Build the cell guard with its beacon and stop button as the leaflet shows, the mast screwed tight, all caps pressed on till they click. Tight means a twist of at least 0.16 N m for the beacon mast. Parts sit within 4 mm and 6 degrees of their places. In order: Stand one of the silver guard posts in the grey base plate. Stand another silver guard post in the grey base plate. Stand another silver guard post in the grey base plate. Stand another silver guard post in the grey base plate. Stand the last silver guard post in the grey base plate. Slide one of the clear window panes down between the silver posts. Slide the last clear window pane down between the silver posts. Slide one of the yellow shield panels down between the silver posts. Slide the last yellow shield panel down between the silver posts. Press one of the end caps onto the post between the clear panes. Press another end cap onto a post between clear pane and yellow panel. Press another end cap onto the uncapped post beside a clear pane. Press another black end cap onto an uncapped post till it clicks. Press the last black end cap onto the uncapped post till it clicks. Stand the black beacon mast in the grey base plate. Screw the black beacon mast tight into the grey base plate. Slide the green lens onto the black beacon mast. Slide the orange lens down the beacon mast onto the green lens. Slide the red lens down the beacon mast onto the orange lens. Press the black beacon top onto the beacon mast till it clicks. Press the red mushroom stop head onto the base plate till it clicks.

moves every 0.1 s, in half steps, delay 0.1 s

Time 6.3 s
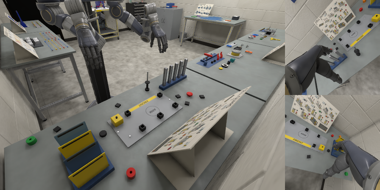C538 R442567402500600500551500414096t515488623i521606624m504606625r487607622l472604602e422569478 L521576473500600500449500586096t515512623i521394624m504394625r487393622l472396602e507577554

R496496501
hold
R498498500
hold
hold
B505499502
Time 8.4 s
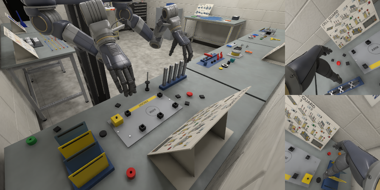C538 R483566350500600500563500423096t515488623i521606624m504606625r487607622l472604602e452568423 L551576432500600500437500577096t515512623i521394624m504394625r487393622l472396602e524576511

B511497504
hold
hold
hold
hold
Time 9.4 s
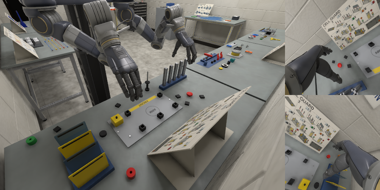C538 R487566346500600500564500423096t515488623i521606624m504606625r487607622l472604602e455568418 L554576429500600500436500576096t515512623i521394624m504394625r487393622l472396602e526576507

R497496497
R498492490497500497500
R500482484495502495500e497504480
R500474475492502492500e494506466
R500466465487502491500e492504459
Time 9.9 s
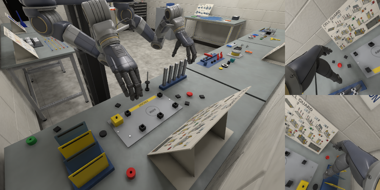C538 R487564344501600498564497423096t515488623i521606624m504606625r487607622l472604602e455568415 L554576429500600500436500576096t515512623i521394624m504394625r487393622l472396602e526576507

R500458459485500489500e490504451
R501454454483500488500e486504444
R499450453483500488500e483506436
R497450451481500490500e475506430
R494452450481500490500e468506425
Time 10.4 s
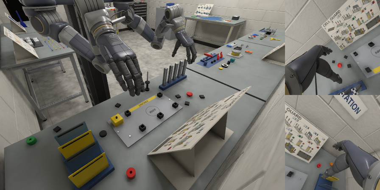C538 R489552332511598484562480424096t515488623i521606624m504606625r487607622l472604602e451569401 L554576429500600500436500576096t515512623i521394624m504394625r487393622l472396602e526576507

R493458452481498490500e459508423
R491466453482496494500e450508421
R489476455485494497500e442506421
R486488458487494499500e435506425
R482504461492496502500e426506431
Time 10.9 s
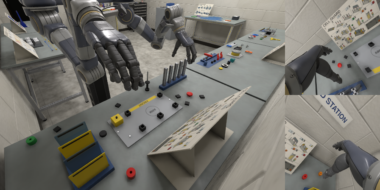C538 R488542318517593468563465431096t515488623i521606624m504606625r487607622l472604602e439571380 L554576429500600500436500576096t515512623i521394624m504394625r487393622l472396602e526576507

R479520462497496505500e421504437
R473534465499494506500e417506444
R468550469506496507500e413506453
R462560470510498508500e413504461
R457568473513500509500e412502470
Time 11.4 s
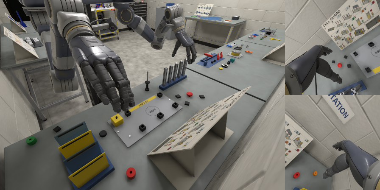C538 R482549308513593466568467434096t515488623i521606624m504606625r487607622l472604602e417572364 L554575429500600500436500576096t515512623i521394624m504394625r487393622l472396602e526576507

R451574477516500508500e414502477
R448576482518502508500e418500485
R445578486520504507500e425500489
R447574492520506506500e431500496
R450566496519506504500e440500500
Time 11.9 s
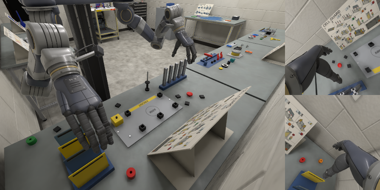C538 R469570303504598481569483429096t515488623i521606624m504606625r487607622l472604602e394573358 L553576429500600500436500576096t515512623i521394624m504394625r487393622l472396602e526576507

R452558499519506504500e449498502
R457552502517506504500e457498502
R466540504513504503500e466498502
R474528504509502502500e476500504
R482516504506502501500e486498501
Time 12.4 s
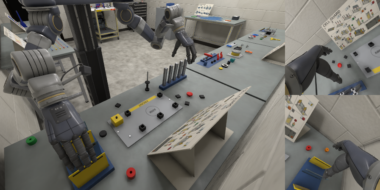C538 R457586303500600497565498424096t515488623i521606624m504606625r487607622l472604602e380573359 L553575429500600500436500576096t515512623i521394624m504394625r487393622l472396602e526576507

R492506502
hold
hold
R499498502
hold
Le507484513
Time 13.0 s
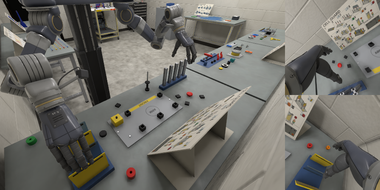C538 R455589303500600500565500424096t515488623i521606624m504606625r487607622l472604602e378573359 L553575429500600500436500576096t515512623i521394624m504394625r487393622l472396602e526576507

Le517462535
Le521444546
Le520434549
Le517428545
Le515426544
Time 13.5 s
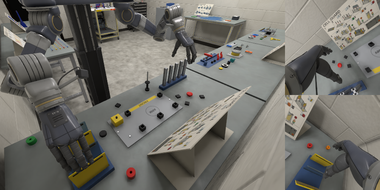C538 R455588303500600500564500424096t515488623i521606624m504606625r487607622l472604602e378573359 L553575429500600501436500576096t515512623i521394624m504394625r487393622l472396602e530565516

L498498500e513424538
Le511418530
Le508412527
Le504410524
Le501408514
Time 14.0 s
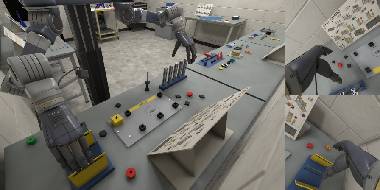C538 R455589303500600500565500424096t515488623i521606624m504606625r487607622l472604602e378573359 L553575429500600501436500576096t515512623i521394624m504394625r487393622l472396602e533542526

Le498406507
Le496426501
hold
L499500502
hold
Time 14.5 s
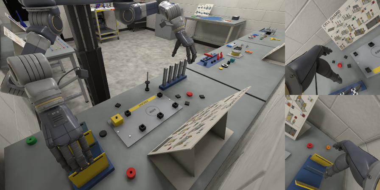C538 R455589303500600500565500424096t515488623i521606624m504606625r487607622l472604602e378573359 L553575429500600500435500576096t515512623i521394624m504394625r487393622l472396602e532522529

hold
hold
Lm500501500
Li498500500m500515500r500508501l500501501
Li496500500m500547485r500538496l502520507
Li495500500m501554465r502562471l505552498
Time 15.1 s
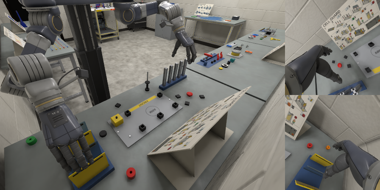C538 R455589303500600500564500424096t515488623i521606624m504606625r487607622l472604602e378573359 L553575429500600500436500576096t515512623i520394624m504405625r487399622l472397603e532522529

Lm502540454r502552451l507562471
Li498500500m502516466r503524452l505539452
Ll502512465
Lm501501495l500499484
hold
